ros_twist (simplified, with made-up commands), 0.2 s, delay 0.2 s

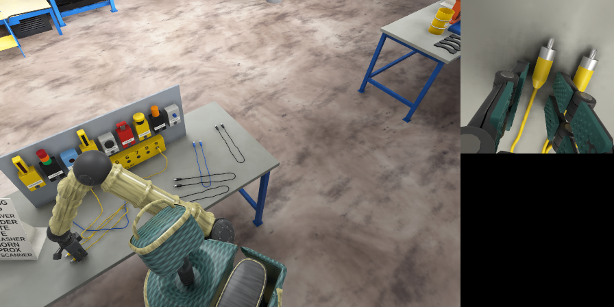R 677 22 18, 0 0 -100, 97 -23 0, 30. Base. Camera -204 239 1433, 27 -59 -76, -90 -43 1

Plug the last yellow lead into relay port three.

twist: {linear: {x: 0.001, y: -0.001, z: -0.003}, angular: {x: 0.00, y: 0.00, z: 0.00}}
gripper: {position: 0.020}
cmd_vel: {linear: {x: 0.000, y: 0.000}, angular: {z: 0.00}}
